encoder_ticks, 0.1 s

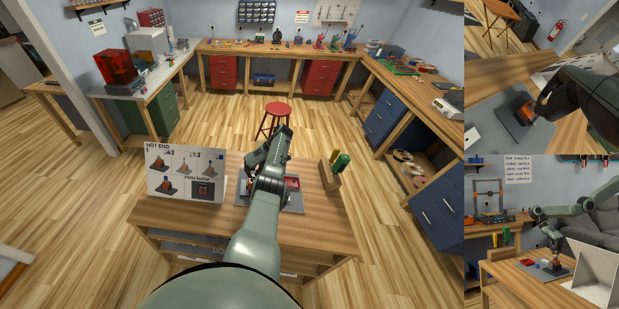R joints 29 55 37 32 -111 -117, 658 -221 138, 0 0 -100, -8 100 0, 1, tips 20 41 148, 22 70 150, 8 53 83, -13 49 74. Torso joints 723. Base. Camera 110 -14 865, 69 -12 -71, -17 -98 0
2383,2673,2466,2418,786,712,1,20,41,148,22,70,150,8,53,83,-13,49,74,723,0,0,2048

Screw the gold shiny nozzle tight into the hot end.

2393,2631,2552,2446,791,804,0,21,52,145,23,60,146,8,53,79,-13,50,71,722,0,0,2048
